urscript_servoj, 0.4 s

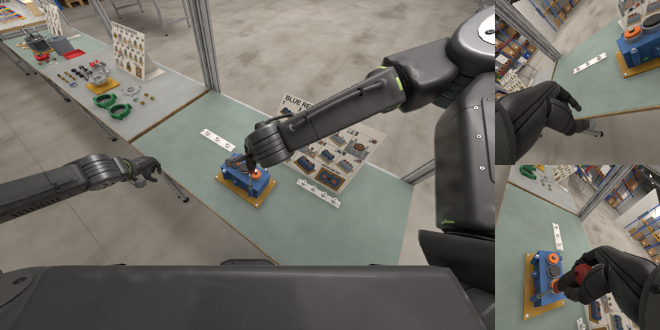R joints 112 22 -117 130 55 -70 108, 417 -11 1145, 0 0 -100, 98 18 0, 28, tips 14 19 104, 21 60 105, 5 58 105, -8 36 47, -18 35 43. L joints 44 87 -71 127 42 -42 50, 421 324 1042, 0 0 -100, -99 17 0, 10, tips 13 -24 105, 13 -56 106, 5 -37 62, -9 -34 55, -18 -33 50. Torso joints 894. Base. Head 0 56. Camera 125 3 1552, 56 0 -83, 0 -100 0
servoj([1.9613, 0.3906, -2.0477, 2.2771, 0.9613, -1.2175, 1.8846]) # right
rq_move(168) # right
set_thumb([0.014, 0.019, 0.104]) # right
set_index([0.021, 0.060, 0.105]) # right
set_middle([0.005, 0.058, 0.105]) # right
set_ring([-0.008, 0.036, 0.047]) # right
set_little([-0.018, 0.035, 0.043]) # right
servoj([0.7647, 1.5142, -1.2364, 2.2112, 0.7255, -0.7311, 0.8796]) # left
rq_move(224) # left
set_thumb([0.013, -0.024, 0.105]) # left
set_index([0.013, -0.056, 0.106]) # left
set_middle([0.005, -0.037, 0.062]) # left
set_ring([-0.009, -0.034, 0.055]) # left
set_little([-0.018, -0.033, 0.050]) # left
set_torso([0.894])
set_base([0.000, 0.000, 0.0000])
set_head([0.0005, 0.9762])

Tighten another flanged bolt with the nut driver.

servoj([1.9832, 0.4961, -2.0979, 2.2827, 0.9153, -0.9495, 1.5379]) # right
rq_move(147) # right
set_thumb([0.014, 0.016, 0.104]) # right
set_index([0.021, 0.064, 0.105]) # right
set_middle([0.005, 0.062, 0.105]) # right
set_ring([-0.009, 0.035, 0.047]) # right
servoj([0.7646, 1.5130, -1.2364, 2.2116, 0.7241, -0.7323, 0.8806]) # left
rq_move(225) # left
set_thumb([0.013, -0.023, 0.105]) # left
set_index([0.013, -0.055, 0.106]) # left
set_middle([0.005, -0.036, 0.062]) # left
set_base([0.000, 0.000, 0.0001])
set_head([-0.0022, 0.9756])
